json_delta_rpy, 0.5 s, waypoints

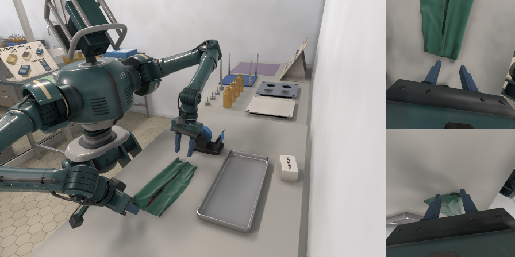R 440 -216 914, -13 51 -85, -99 -14 7, 45. L 389 86 919, -2 -25 -97, -99 -15 6, 45. Base. Camera 933 -485 1440, -57 67 -48, 77 63 -5

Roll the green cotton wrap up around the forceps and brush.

{"right": {"position": {"x": 5.6, "y": -0.6, "z": 4.0}, "rotation": {"roll": 3.1, "pitch": 5.2, "yaw": 0.2}}, "left": {"position": {"x": 5.6, "y": -0.6, "z": 4.0}, "rotation": {"roll": -1.1, "pitch": 4.7, "yaw": -0.5}}}
